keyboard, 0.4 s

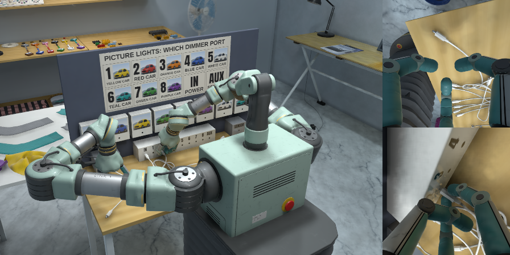R -124 886 1449, -32 87 37, 33 47 -82, 19, tips 0 28 102, 11 5 148, -11 6 149. L -277 817 1085, 0 100 0, -72 0 70, 28, tips 0 22 133, 19 -11 132, -19 -11 132. Base. Camera 924, 0 47 88, 100 0 0

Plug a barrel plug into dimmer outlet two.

R> x18 thumb 0 0 -2 L> x1
